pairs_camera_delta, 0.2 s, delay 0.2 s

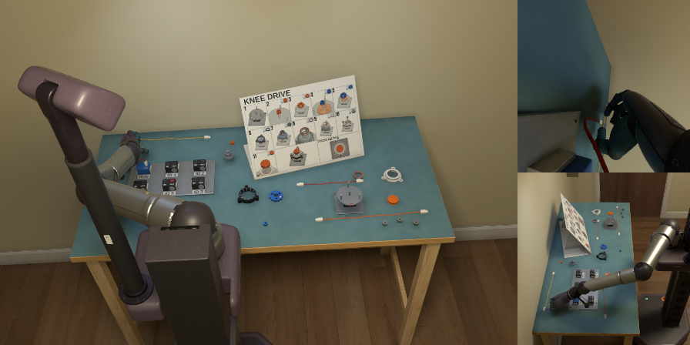R -457 -99 2093, 43 2 90, -81 -44 40, 12, tips 17 27 106, 18 66 108, 7 44 74, -10 40 66, -22 39 60. Base. Camera 1429, -7 -69 -72

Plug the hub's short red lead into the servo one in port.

position x=+1 y=+10 z=+11 rotation rx=+0.1 ry=+0.0 rz=-0.1 grip=-1 thumb thumb_x=+0 thumb_y=+0 thumb_z=-1 index index_x=+0 index_y=+0 index_z=+0 middle middle_x=+0 middle_y=+0 middle_z=+0 little little_x=+0 little_y=+0 little_z=+0 | base forward=+0 left=+0 turn_left=+0.0
